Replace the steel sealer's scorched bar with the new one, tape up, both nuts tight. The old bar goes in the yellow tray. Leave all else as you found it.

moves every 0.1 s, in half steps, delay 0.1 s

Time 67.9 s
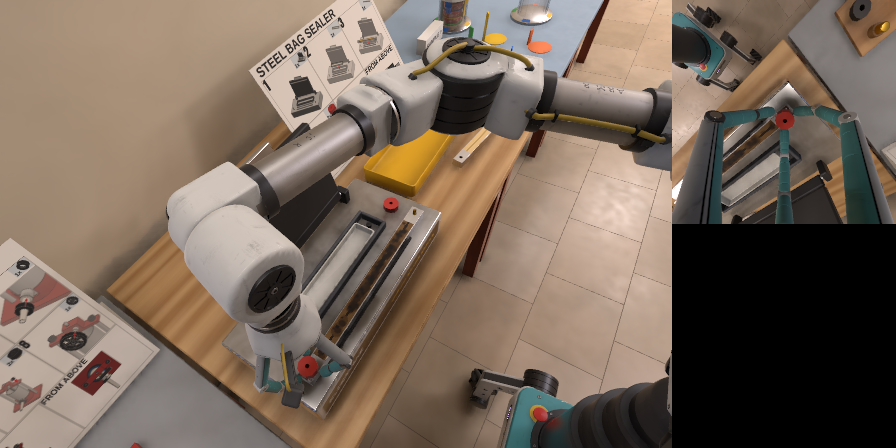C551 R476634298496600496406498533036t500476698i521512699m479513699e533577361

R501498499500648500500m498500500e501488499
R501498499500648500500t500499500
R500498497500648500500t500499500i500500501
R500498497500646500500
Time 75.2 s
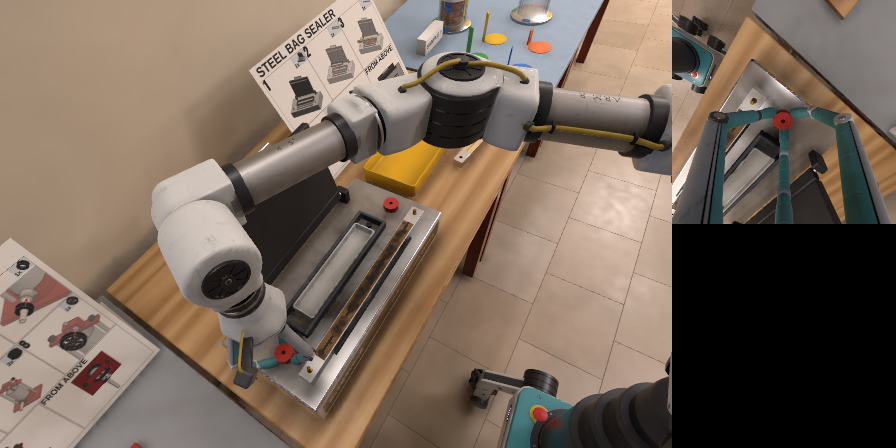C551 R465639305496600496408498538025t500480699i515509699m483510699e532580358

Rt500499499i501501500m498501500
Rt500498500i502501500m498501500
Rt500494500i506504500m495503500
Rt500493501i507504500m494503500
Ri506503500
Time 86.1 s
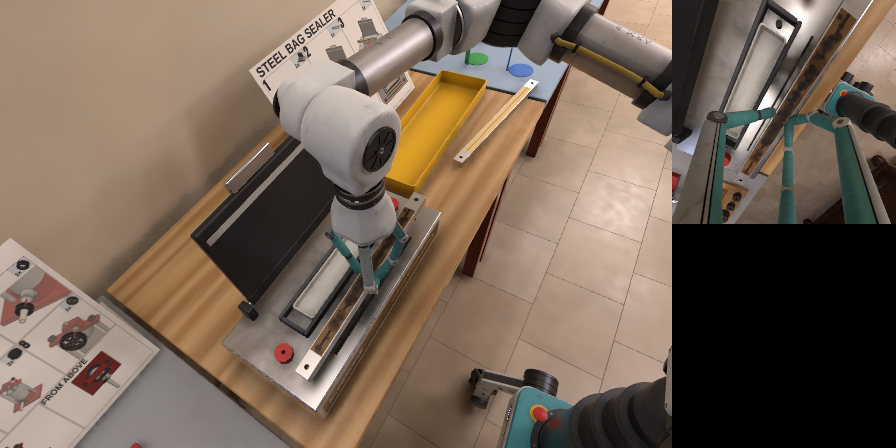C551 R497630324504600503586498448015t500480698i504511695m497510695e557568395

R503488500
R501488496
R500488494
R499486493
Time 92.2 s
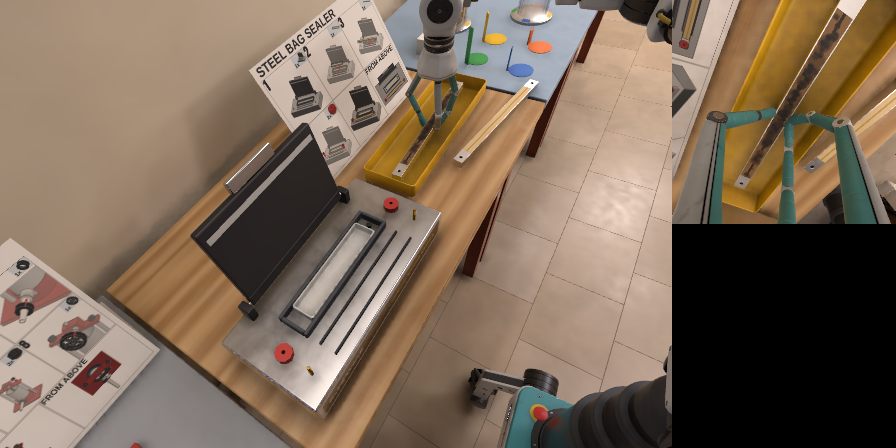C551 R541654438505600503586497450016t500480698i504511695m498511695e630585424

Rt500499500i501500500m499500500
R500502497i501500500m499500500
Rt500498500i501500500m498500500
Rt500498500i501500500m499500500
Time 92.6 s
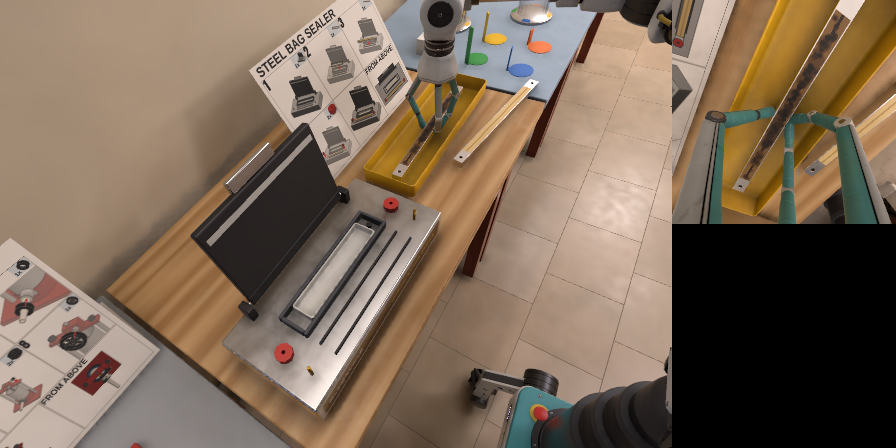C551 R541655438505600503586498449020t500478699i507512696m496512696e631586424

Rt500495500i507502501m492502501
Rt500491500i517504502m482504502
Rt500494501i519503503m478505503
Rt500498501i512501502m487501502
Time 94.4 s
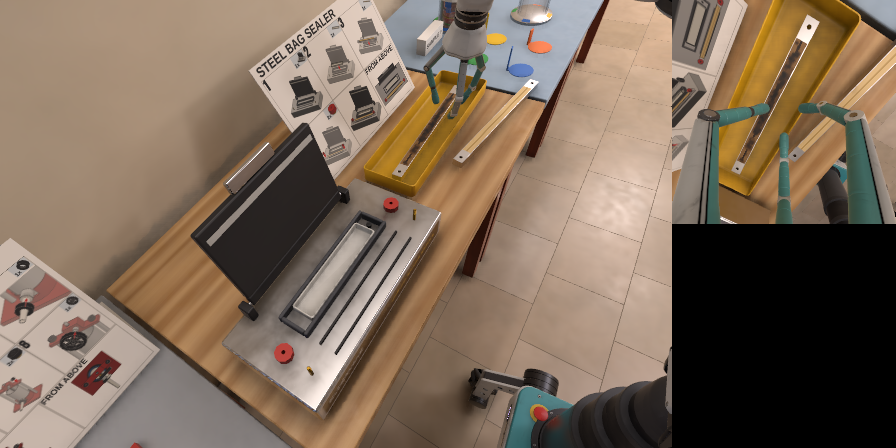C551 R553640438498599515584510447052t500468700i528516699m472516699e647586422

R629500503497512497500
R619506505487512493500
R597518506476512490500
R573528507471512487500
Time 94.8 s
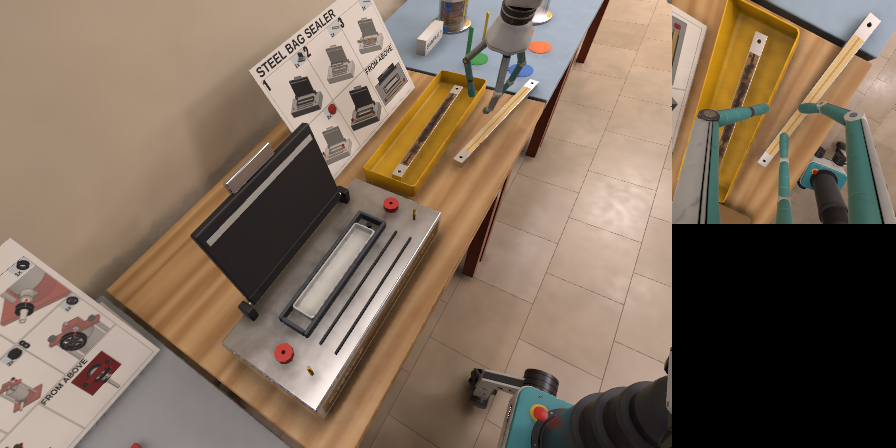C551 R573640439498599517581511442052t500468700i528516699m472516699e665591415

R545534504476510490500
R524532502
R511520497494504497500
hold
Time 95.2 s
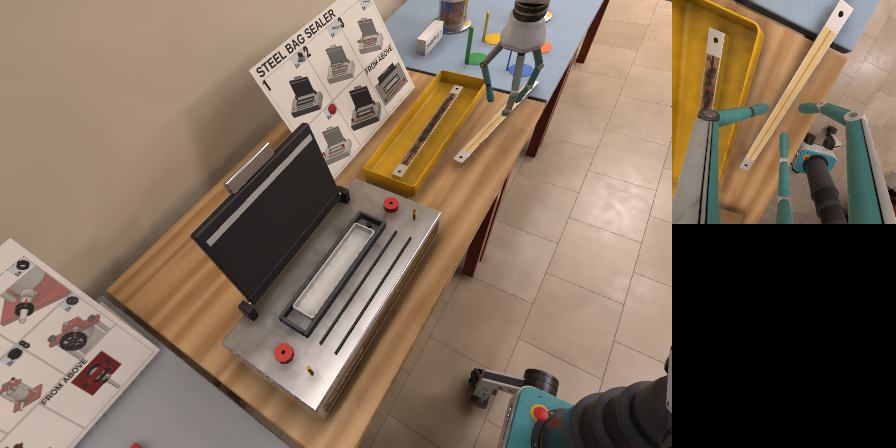C551 R582644441504600503578499437052t500468700i528516699m472516699e668592414

hold
hold
hold
R499506499
R499518499
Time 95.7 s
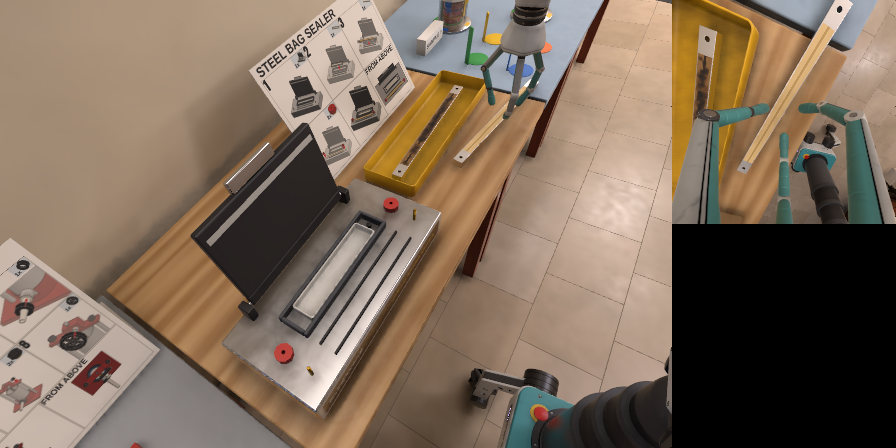C551 R583646441505600502577498436052t500468700i528516699m472516699e669592413

R497530500
R497538500
R499538499
R500536497
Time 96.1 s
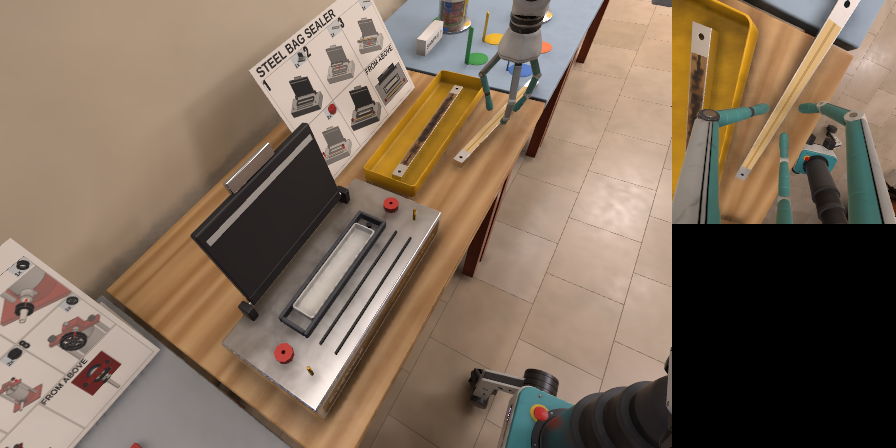C551 R582651441505600502577498436052t500468700i528516699m472516699e668592413

R501528496
R503520497
R501512499
hold
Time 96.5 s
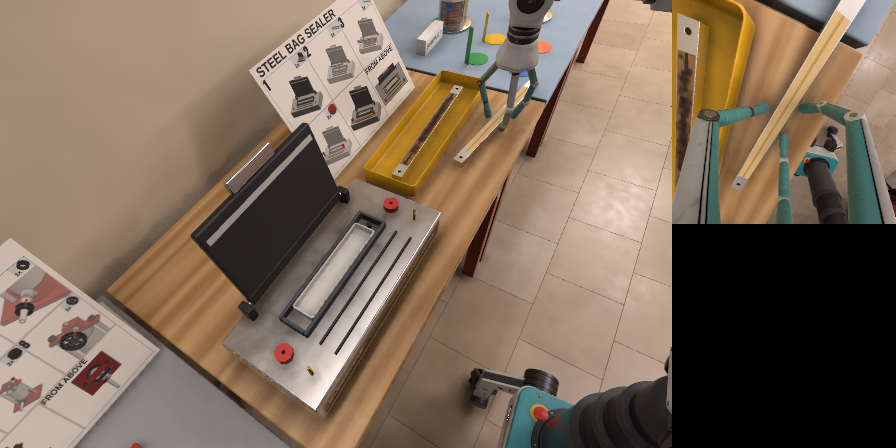C551 R582656441505600502577498436052t500468700i528516699m472516699e669592413

hold
Rt500503500i498499500m502499500
Rt500509500i493496500m506496500
Rt500512500i490494500m510494500
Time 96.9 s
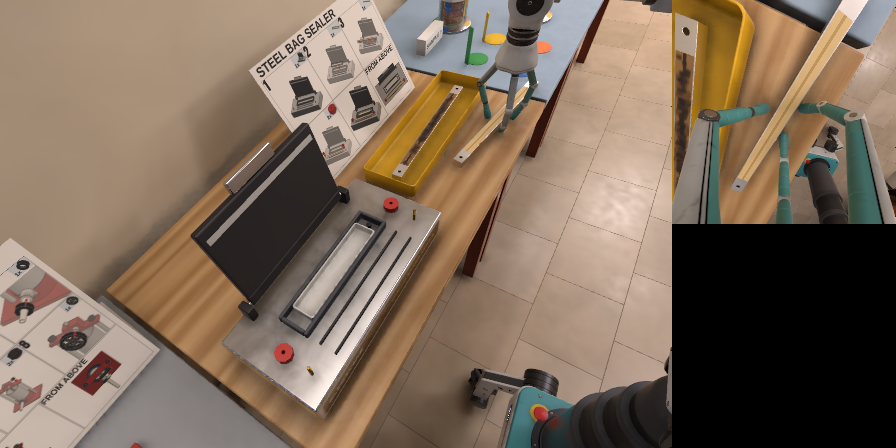C551 R582656441505600502577498436049t500469700i527516699m473516699e669592413

Rt500512500i490494500m509494500
Rt500512500i490494500m510495500
Rt500500499i490493500m499501500
Rt500517493i483488492m517488493
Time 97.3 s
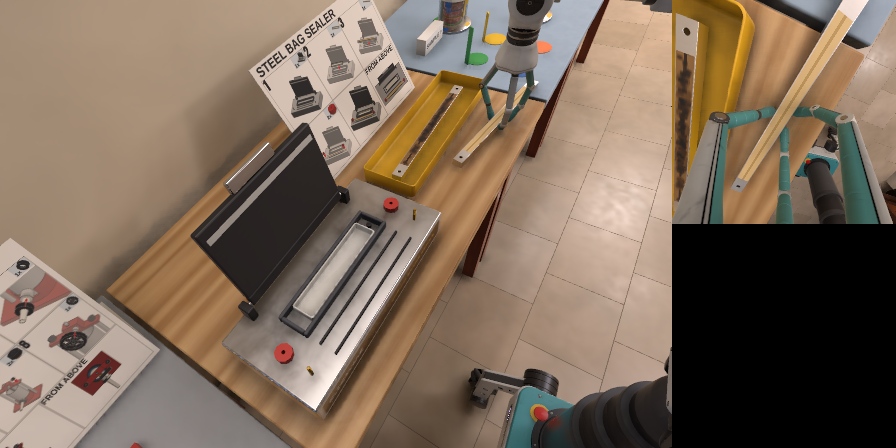C551 R582656441505600503577498436029t500479701i517512700m483512700e669592413

R501498496t500533485i466477480m535477481
Rt500546478i457470470m547470471
Rt500546478i468470477m534470477
Ri471468478m528469479
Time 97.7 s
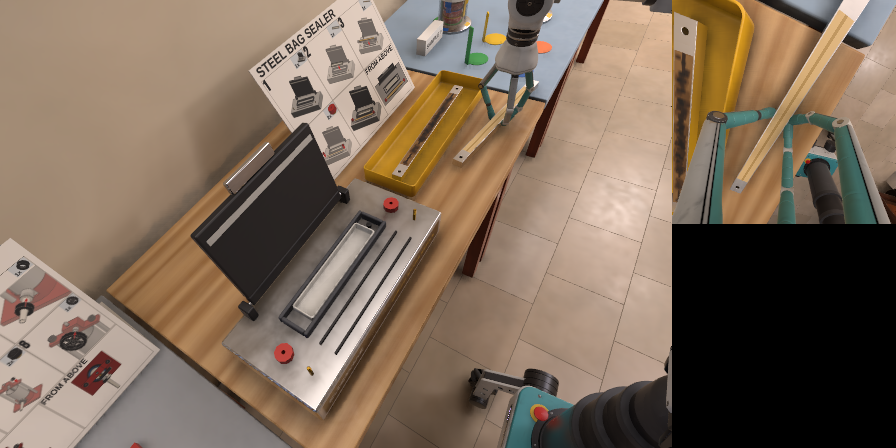C551 R582657441505600502577498436016t500480698i504511695m496511695e669592413

Rt500542481i472467479m527467480
Rt500543480i473466479
hold
Ri474466480m525467481
Ri475466480m524467481
hold
R500492497i477466481m523466482
Ri478465481m522466482
hold
R500492497t500545479i480465482m520466482
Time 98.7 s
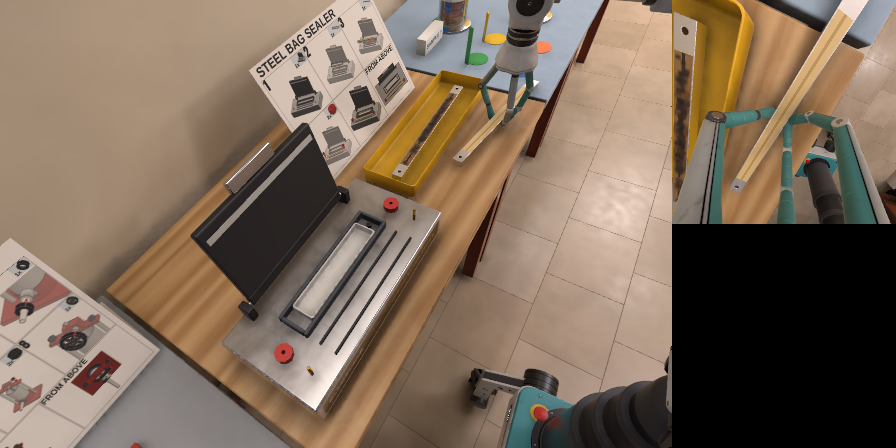C551 R582656441505600502577498436015t500478698i504509695m496509695e669592413

Rt500546479i481465482m519466483
Ri482465483m518465483
Rm517465484
R500488497
R501476496t500546480i464475475m535475476
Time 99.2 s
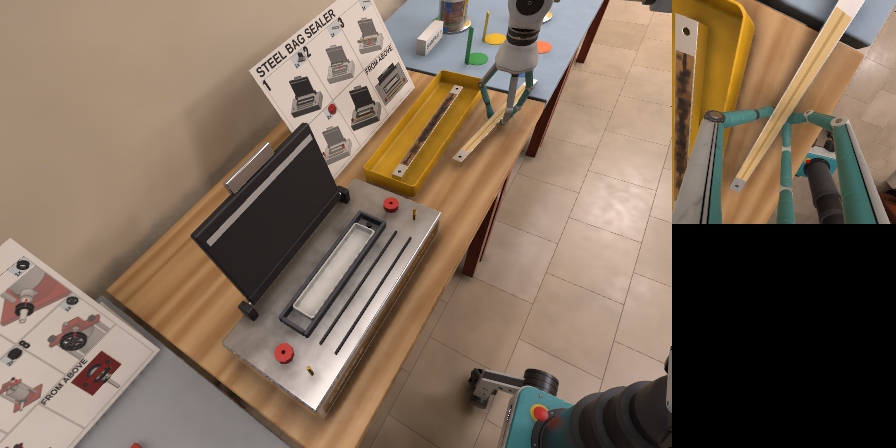C551 R582656441505600502577498436014t500477699i504507695m496507695e669592413

R501462496
R501448496
R501440496
R499442496
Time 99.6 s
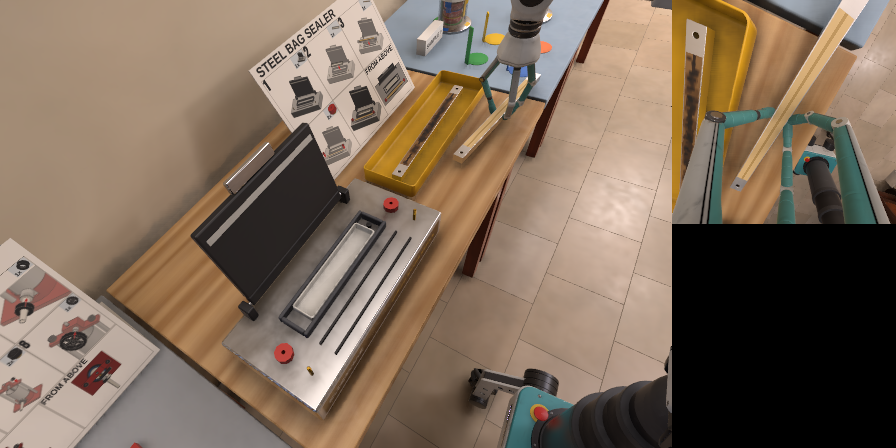C551 R582651441505600502577498436015t500479698i503509695m496509695e669592413

R499454496
hold
hold
hold
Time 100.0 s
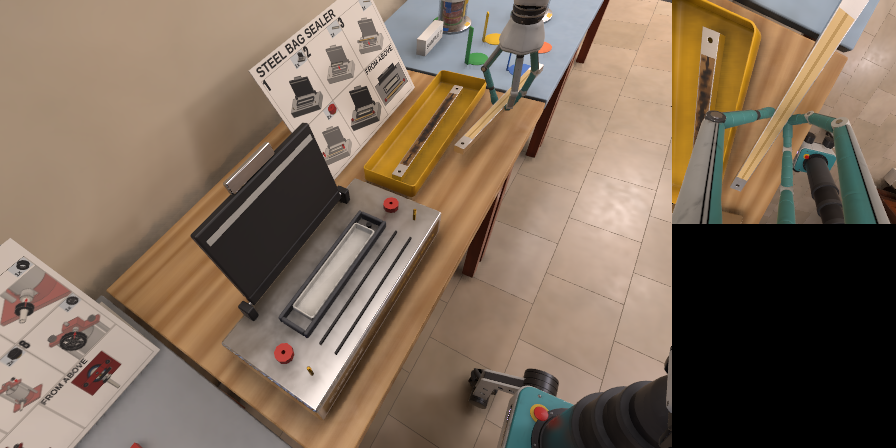C551 R582645441505600502577498436015t500479698i503509695m496509695e668591414

hold
R501494496
hold
hold
R501496496
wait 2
R501478496
R500460497
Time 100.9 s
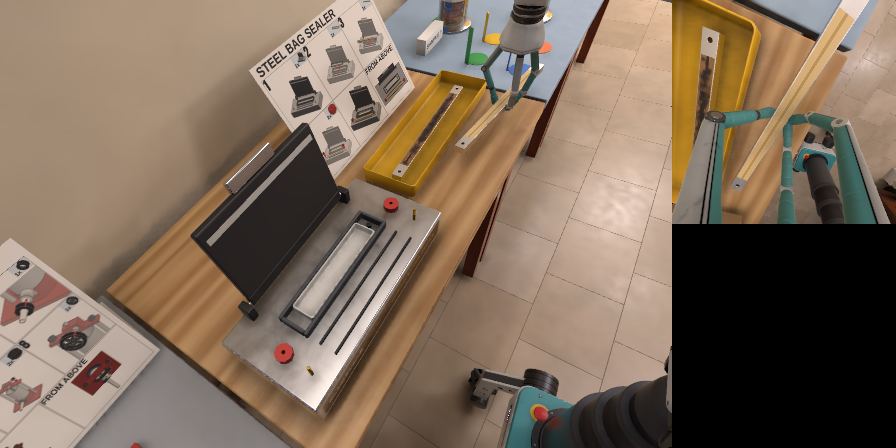C551 R582645441505600502577498436015t500479698i503509695m496509695e668591414

R499432496500498500500
R493412490501496501500
R482400470508496511500
R468404441517496523500
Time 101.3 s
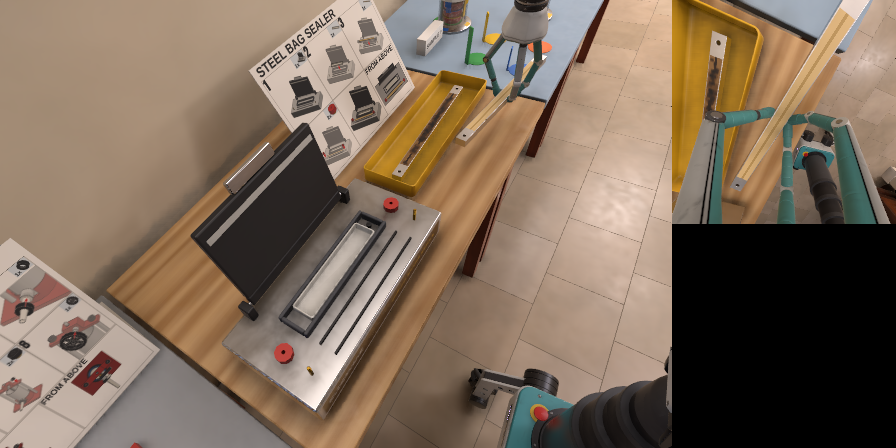C551 R582638441505600502577498437015t500479698i503509695m496509695e667591414

R451426412524496530500
R435452390524496533500
R423476377521496530500
R417490374517496526500
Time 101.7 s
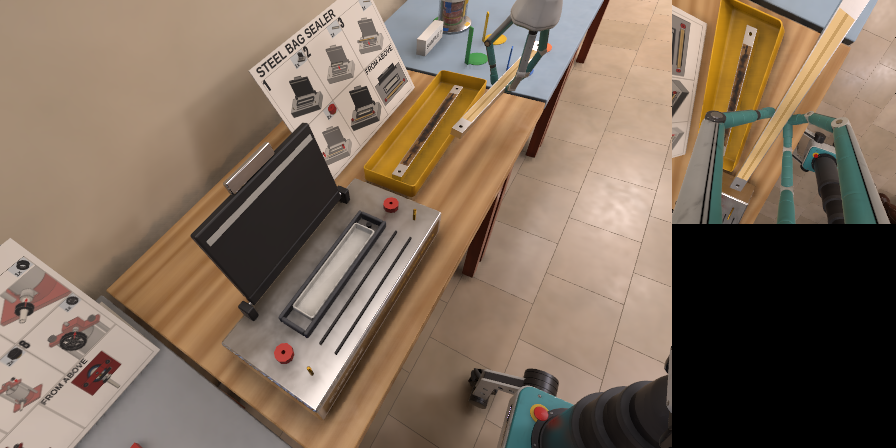C551 R575626430491599513578515439015t500479698i503509695m496509695e669590413

R416496370515496521500
R414498371512496519500
R413498370508496514500
R414496371507494510500
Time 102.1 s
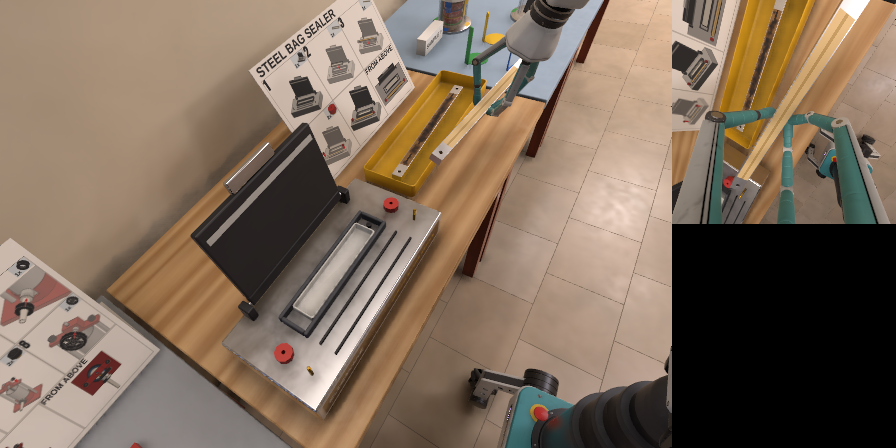C551 R562625411479595522576530443015t500479698i503509695m496509695e665589415

R414496371506496509500
R414496371506496506500
R414496371503496503500
R413494373501494501500
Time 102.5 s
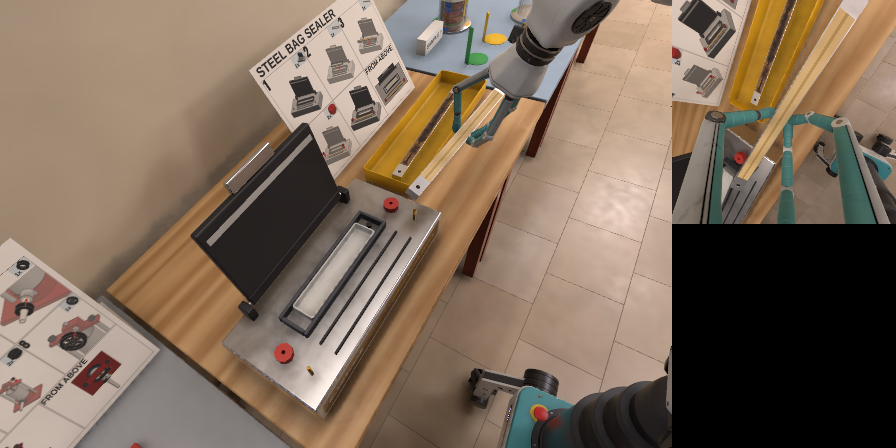C551 R549626391474593525576536446015t500479698i503510695m496510695e646585422

R413494373
R413496373499496499500
R412496374496496496500
R412496374496496493500
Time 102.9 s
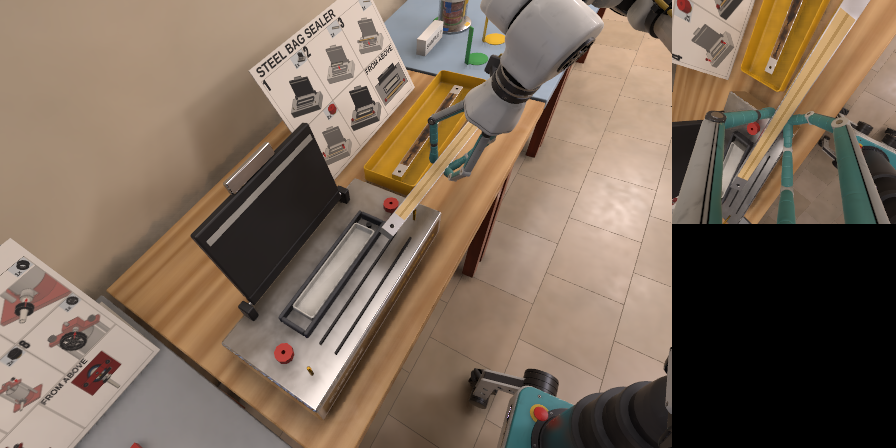C551 R535625372473593525577536448015t500479698i503510695m496510695e617580424

R412496374493496490500e348422447
R413496376493496487500e358420437
R410492378490496484500
R410492378488496481500
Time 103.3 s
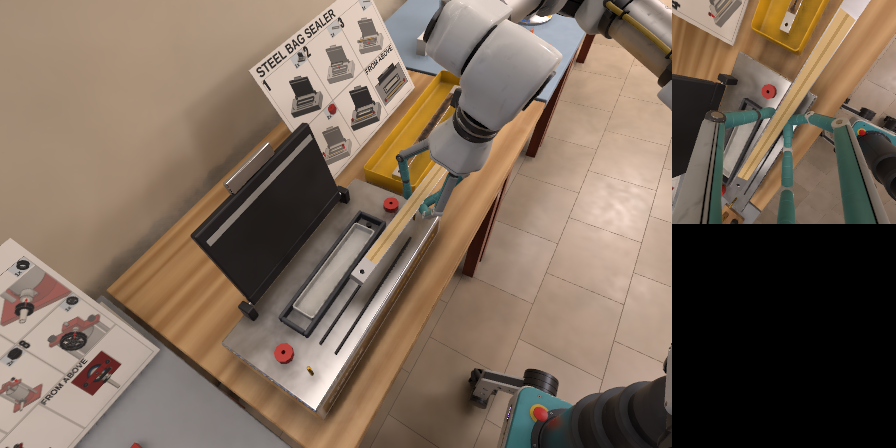C551 R520626352478595522580531449015t500479698i503510695m496510695e589571416

R409494385483494477500
R413494393481494474500
R424502407478494469500
R439510425478496469500
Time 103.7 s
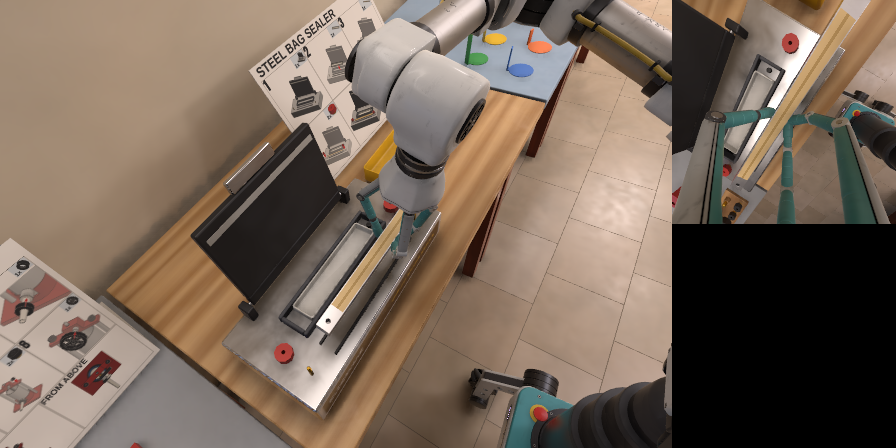C551 R506625334489598514584516449015t500479698i503510695m496510695e567568404

R458520448482496476500
R476522470
R492516486
hold
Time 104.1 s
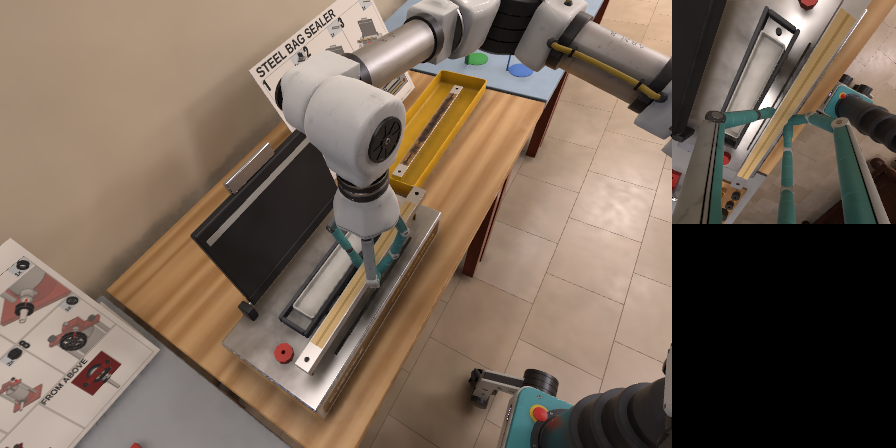C551 R497628325504600504587498450015t500479698i503510695m496509695e556573396

hold
hold
hold
R500498497
R499502496
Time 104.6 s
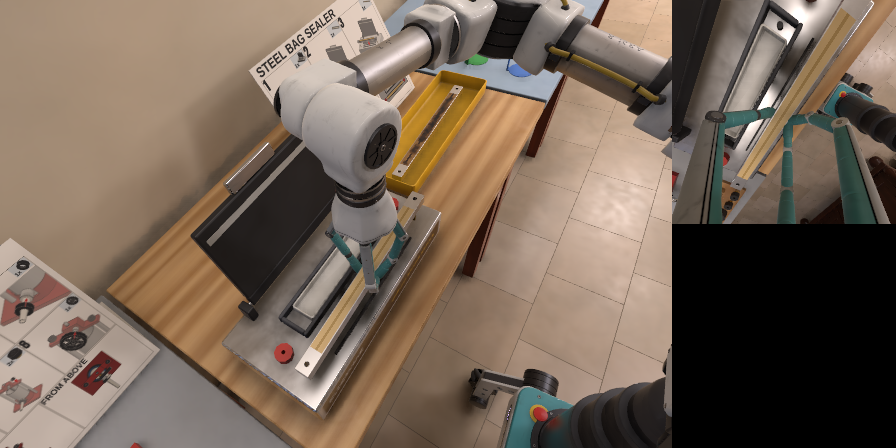C551 R497630324504600503587498450015t500479698i503510695m496509695e556574396

R499504496
R501506496501502499500
hold
R506500497
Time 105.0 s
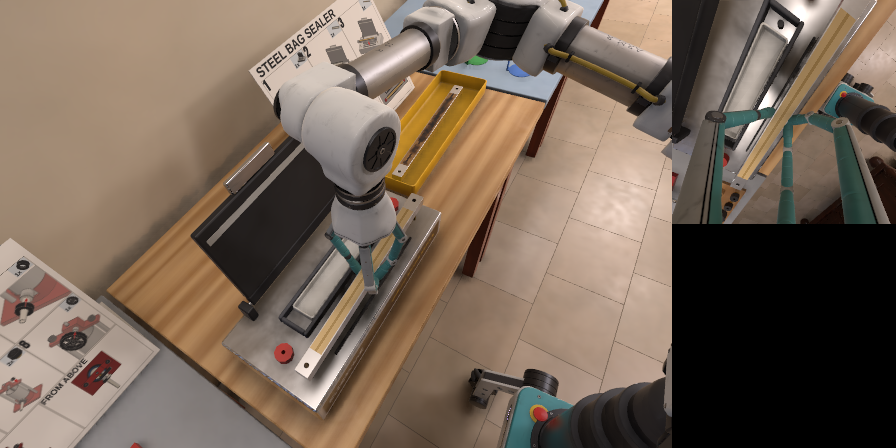C551 R497631324504600503587498450015t500479698i503510695m496509695e556574396

R503498500
R500498500
R496498499
R493498496501498501500
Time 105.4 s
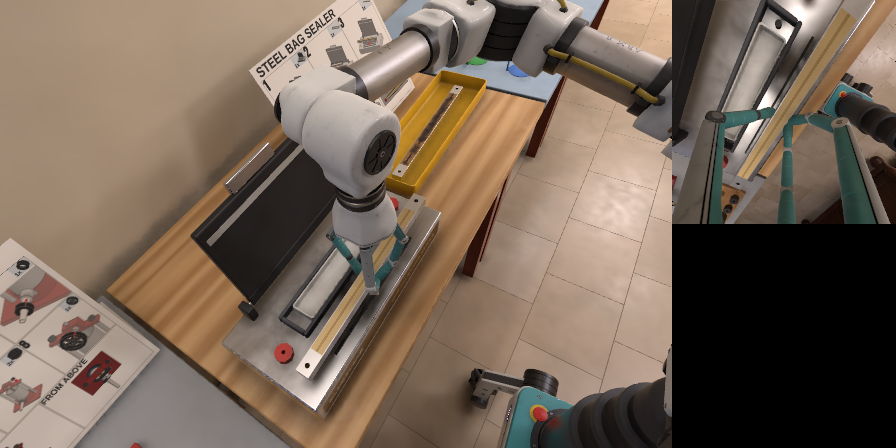C551 R497631324505600503586497449015t500479698i503510695m496509695e556574396

R494498491501500501500
R499498487
R506496489
R509496492i465472475
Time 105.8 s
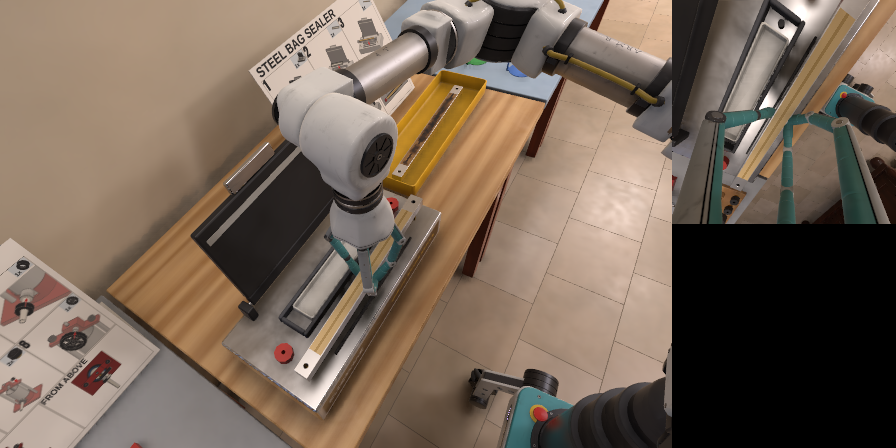C551 R496632324505600504586498449015t500479698i503510695m497509695e555574395

R509496497499498501500
R507498502
R501500504
R497500503500502500500
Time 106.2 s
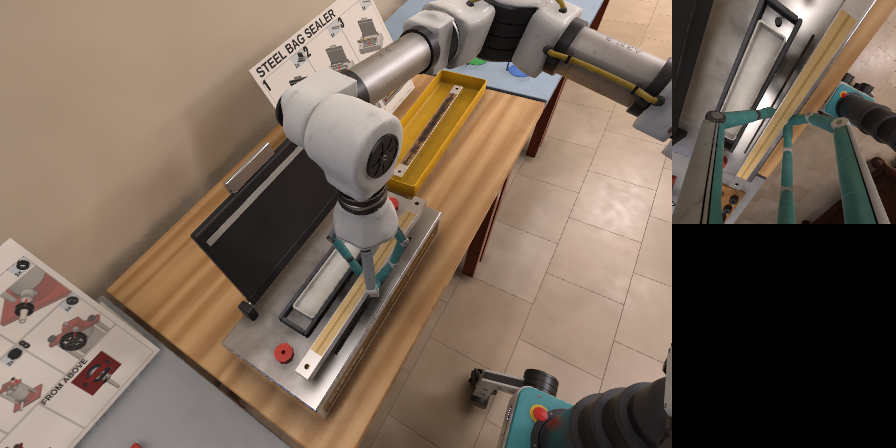C551 R497632324504600503586498450015t500479698i503510695m496509695e556575396

R496500499
R499498496501500499500
R500498494
hold
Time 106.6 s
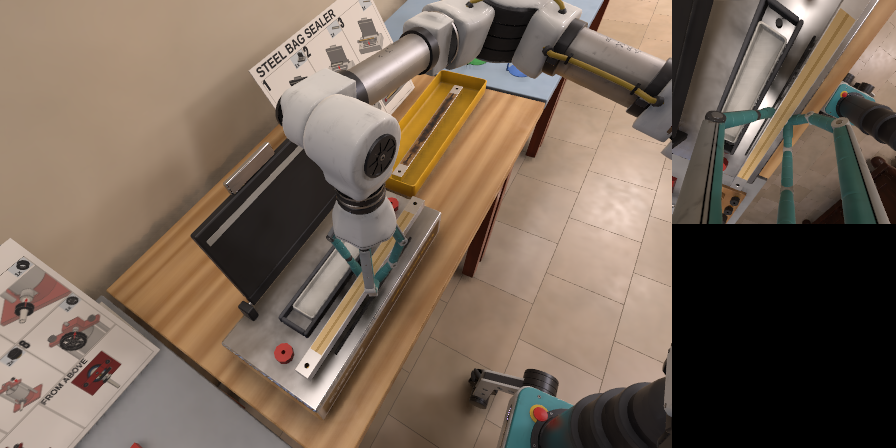C551 R497633324505600503586498449015t500479698i503510695m496509695e556575396

hold
hold
hold
R501498496
R501502496
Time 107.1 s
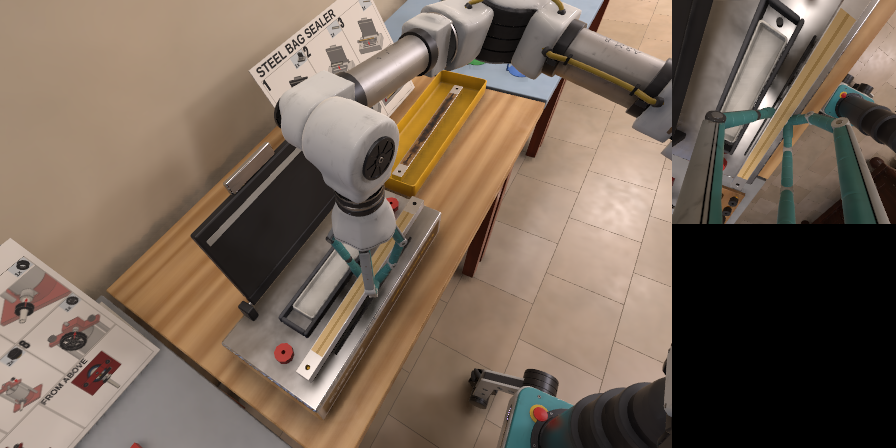C551 R497633324505600504586498450015t500479698i503510695m496509695e555575395

hold
R503502494500498500500
R503500497
R504498499500500500500
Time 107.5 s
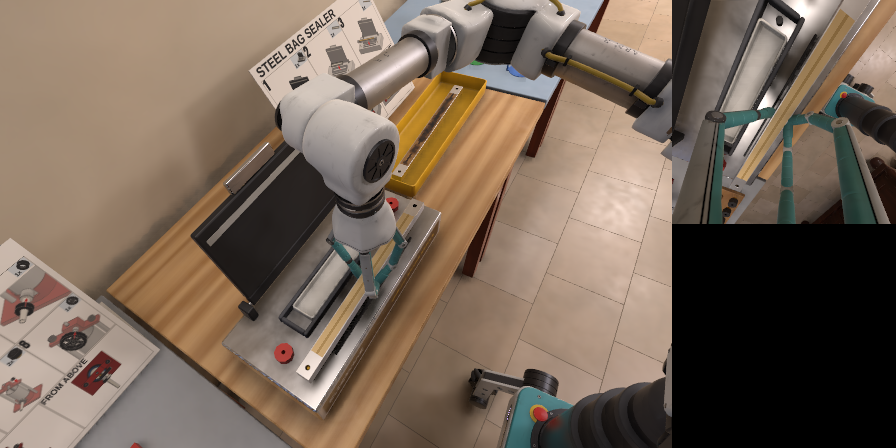C551 R497634324505600504586498450015t500479698i503510695m496509695e555576395

R504498501
R501496501
R497496500
R493496496501498501500
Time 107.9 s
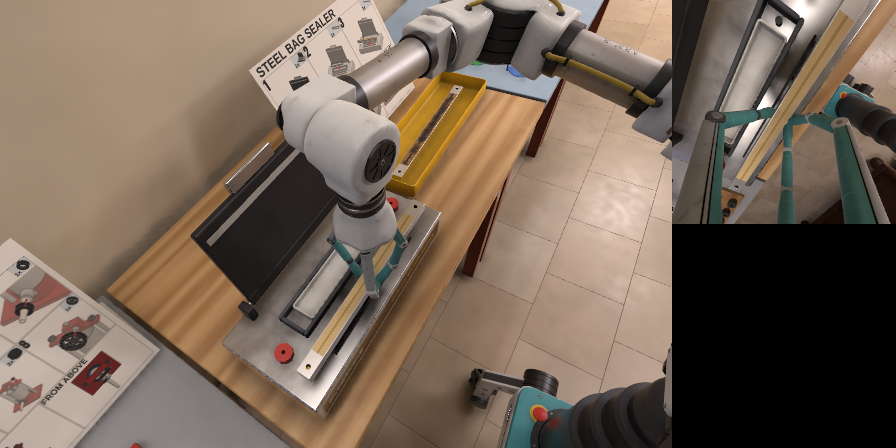C551 R497634324505600503586497450015t500479698i503510695m496509695e556576396

R494498491501500501500
R499498487
R504498490
R507498490
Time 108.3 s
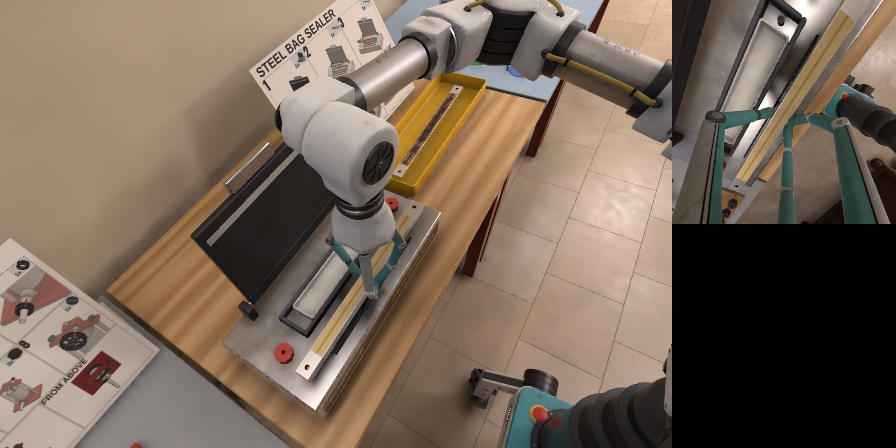C551 R497635324505600504586498450015t500479698i503510695m497510695e555576395

R506498494
R504498499500498500500
R501500499
R499502499
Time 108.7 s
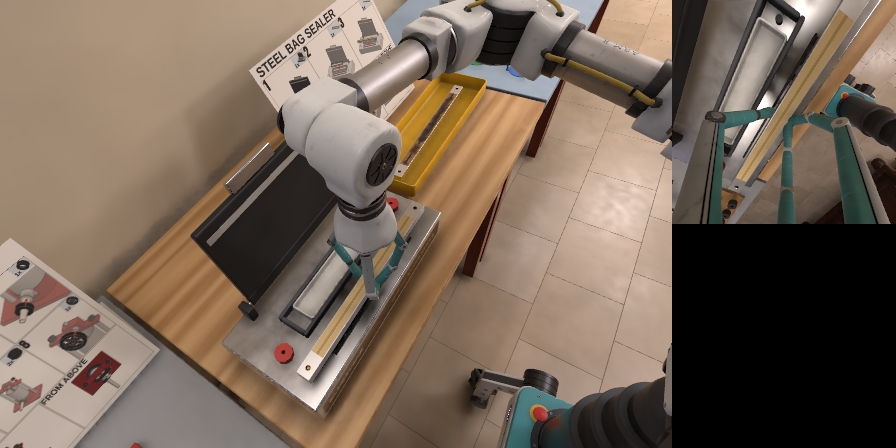C551 R497635324504600504586498450015t500479698i503509695m496509695e555576396

R499500499500500500500
hold
R500496497
hold
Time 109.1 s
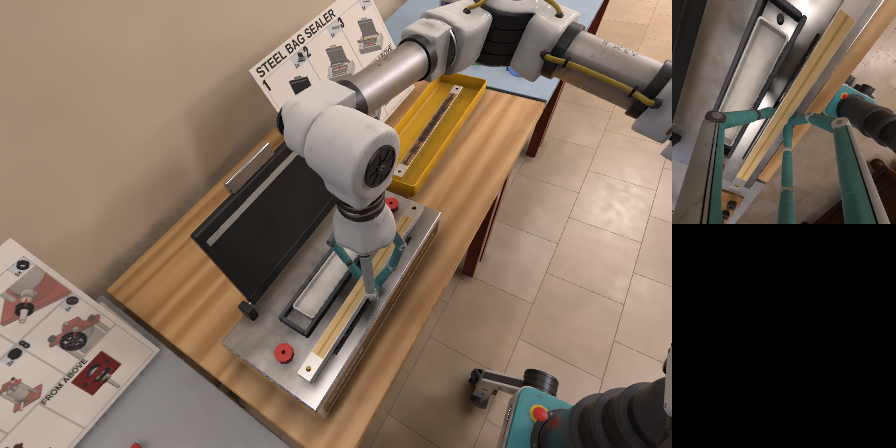C551 R497636324505600504587498450015t500479698i503510695m496509695e555577396

hold
R501502496
R501508496
R501512496
R500512497
R500508497
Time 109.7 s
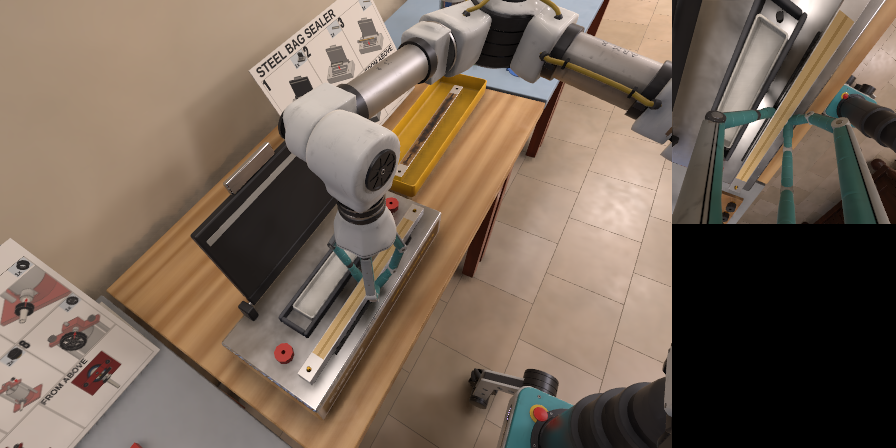C551 R497637324505600504587498450015t500479698i503510695m496509695e555577396

R500506497t500534487i473478483m527479483
R501502496500500500500t500512497i490492496m510492496
Rt500499500i501500500m499500500
R501500496t500498500i501500500m499500500
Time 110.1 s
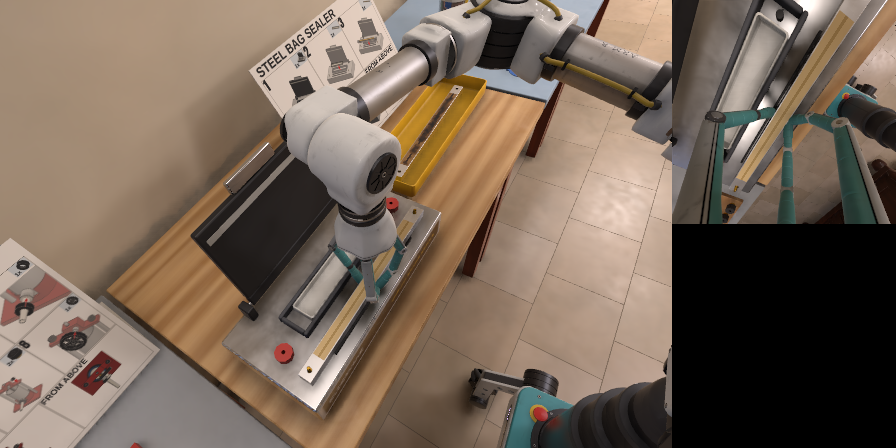C551 R497638324504600504587498450016t500479698i504511696m496510696e555578396

R500498497t500498500i501500499m499500499
Rt500498500i501500499m499500499
Rt500494500i507502500m493502500
Rt500489501i518505503m483505503
Rt500492501i519504503m482504503
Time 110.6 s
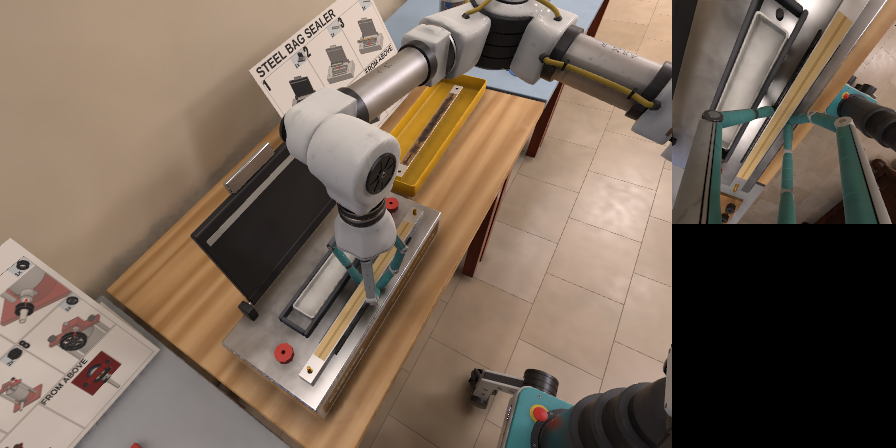C551 R497638324504600504587498450023t500474698i507512696m492512695e555578396

Rt500498501i513502503m488502503
Rt500502500m495500501
Rt500503501
Rt500502500
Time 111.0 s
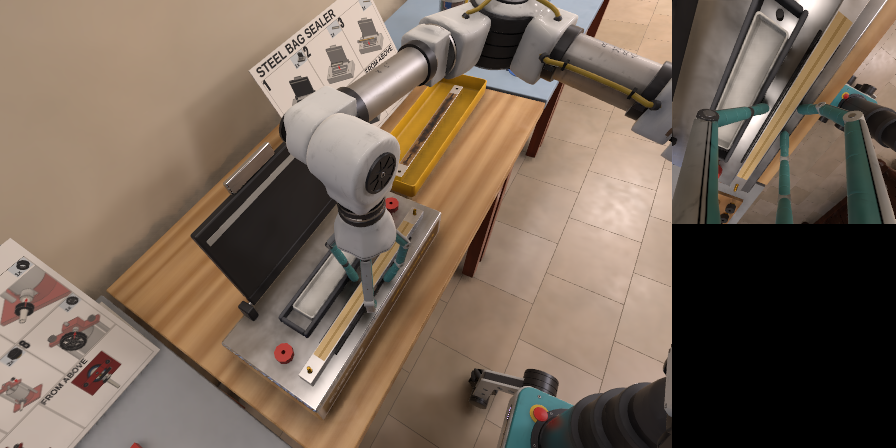C551 R497638324505600504587498450048t500469699i526516699m475515699e555578396

R501500499m499500500
hold
hold
R501488499t500502500i497498500m502499500
R503476497500496500500t500506499i492495498m508495498
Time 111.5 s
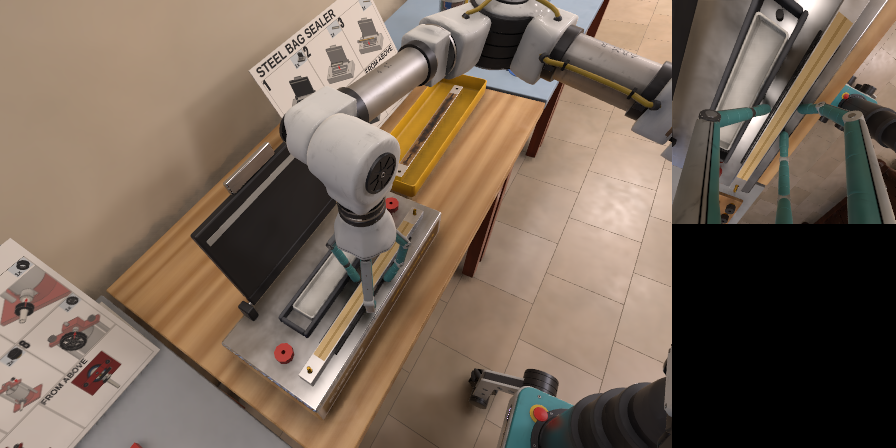C551 R497638324505600504587498450048t500470699i526516700m474515699e555578396

R503458500500474500500t500501500i498498500m501499500
R504446504500446500500i502501501
R504436516500408500500i504502501
R509428530501382501500
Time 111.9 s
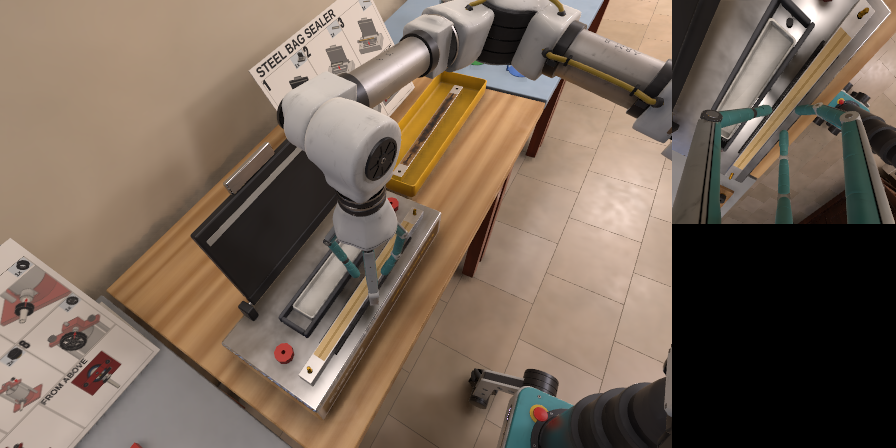C551 R498633325504600504593498464043t500472699i523514700m476514699e556576396

R518432550507364513500
R529440570512356524500
R535458588518354530500
R539472598525354529500
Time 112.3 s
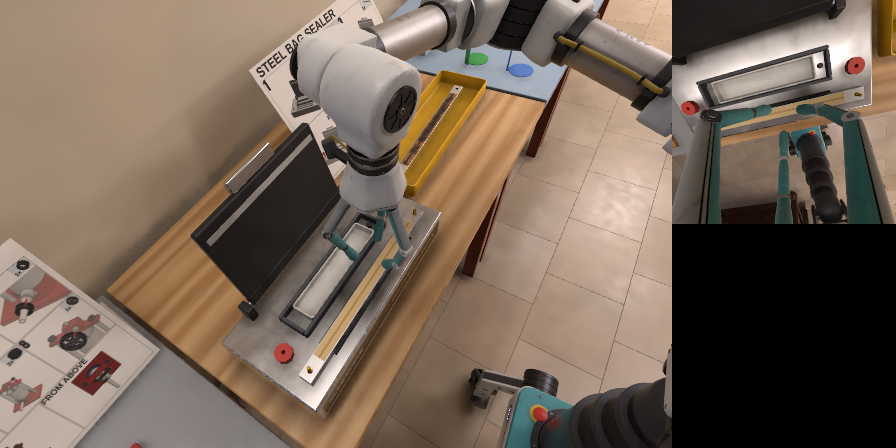C551 R503623333492599507594505535044t500471699i524514700m475514699e562574401

R535486602528354517500e606514570
R531494604531354506500e595512555
R525502601528354489500
R524508597523354478500
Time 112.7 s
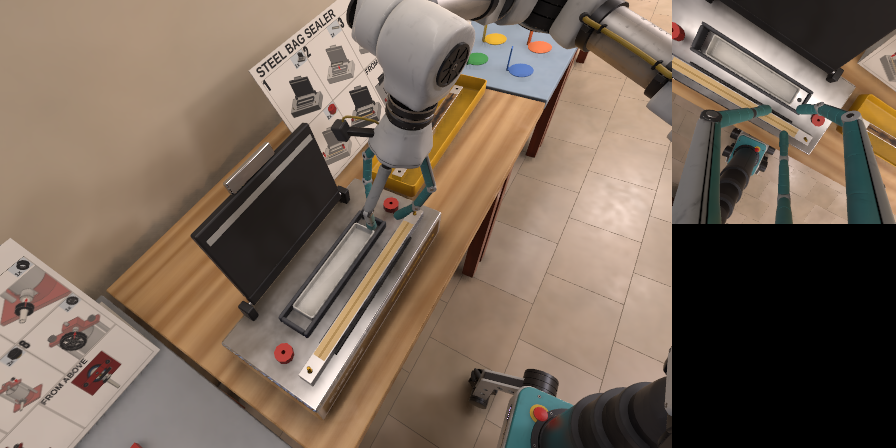C551 R511621352476597508540503591044t500471699i524514700m475514699e578575412

R518520585515354466500
R513530574506354463500
R509536552503352469500
R508540534502356482500
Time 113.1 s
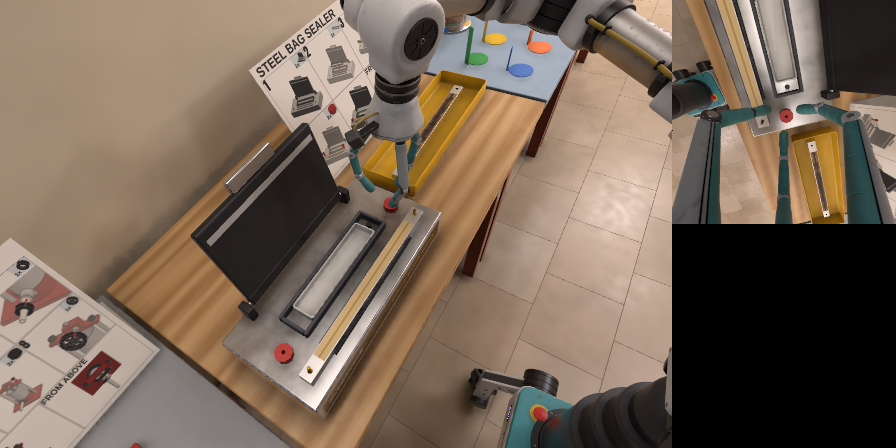C551 R514624369489599501463495593044t500471699i524514700m475514699e584579416

R505534517502380493500
R504526507501412499500
R501516501500448500500
hold
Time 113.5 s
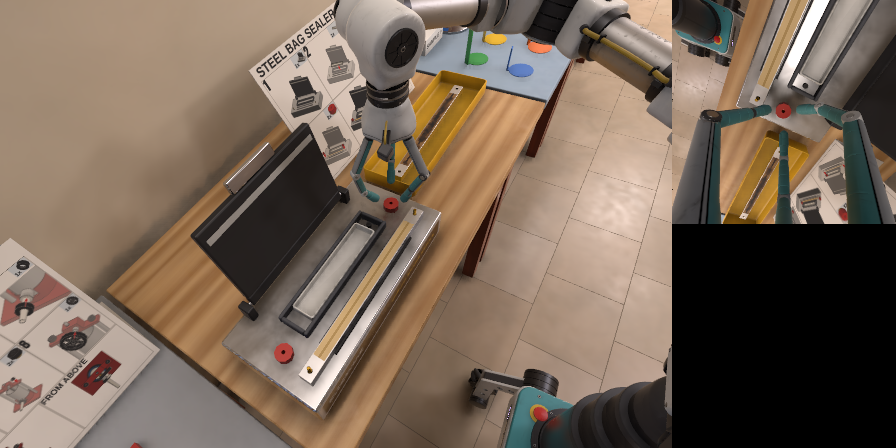C551 R513629374495600496415498553044t500471699i524514700m475514699e584583416

R500502497500490500500
hold
hold
hold
R503510497e504500501
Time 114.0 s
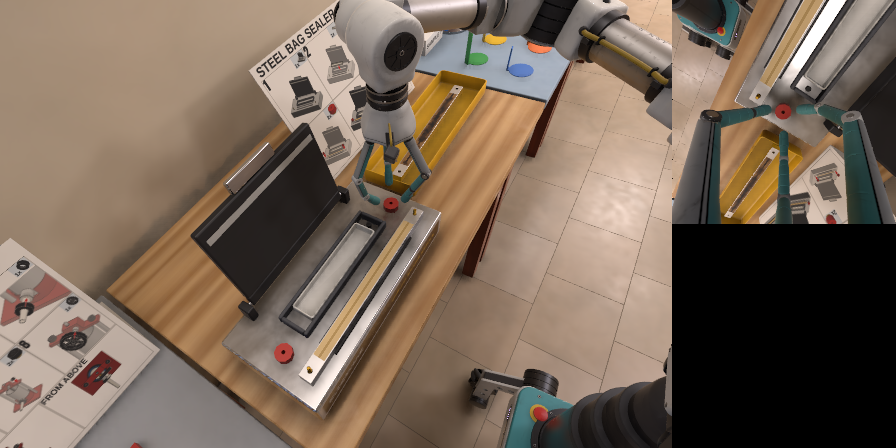C551 R513630375496600496412498547044t500471699i524514700m475514699e584584417

R503522497
R503534497
R503538497
R501536496
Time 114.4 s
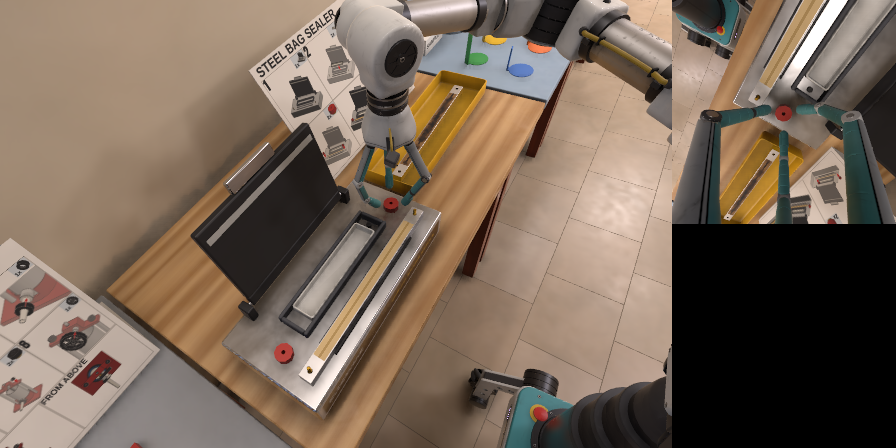C551 R513633375496600496412498547044t500471699i524514700m475514699e585585417

R501528496
R501518496
hold
hold
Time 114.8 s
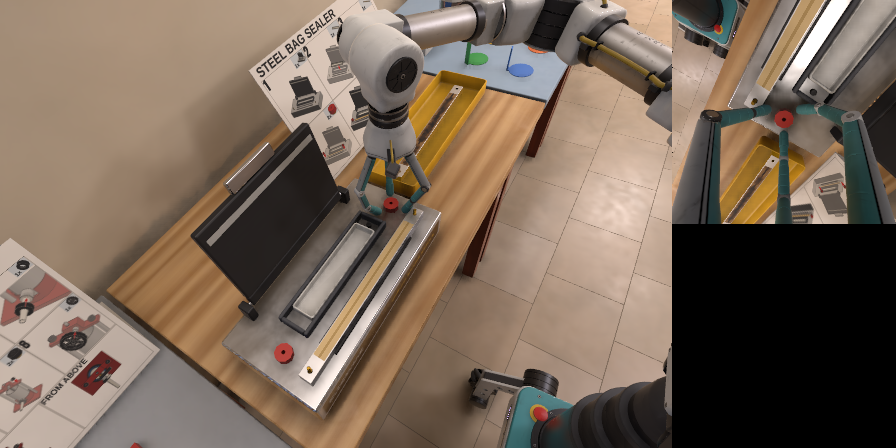C551 R513638374496600496412498547044t500471699i524514700m475514699e585587417

Rt500502500i498499500m502499500
Rt500508500i493496500m507496500
Rt500511500i490494500m510495500
Rt500501500i497498499m502499500
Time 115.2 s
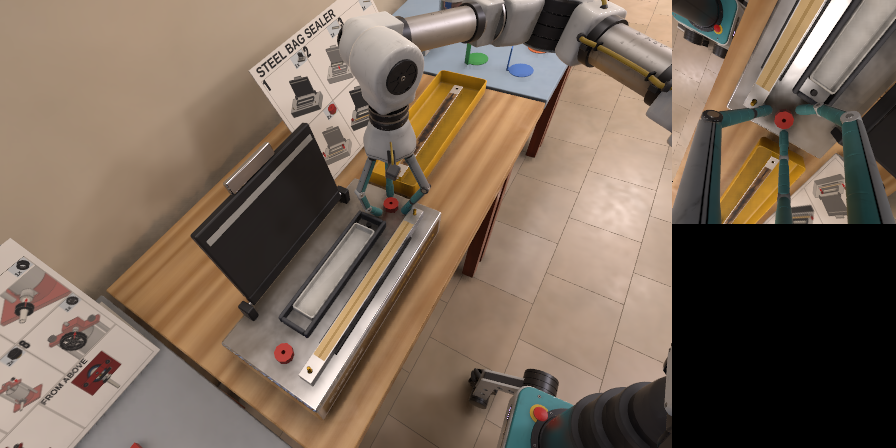C551 R513639374496600496412498547039t500474699i522513700m478513699e585587417

Rt500506499i491495498m508496498
Rt500510497i486492495m514492495
Rt500514496i483490494m517490494
hold
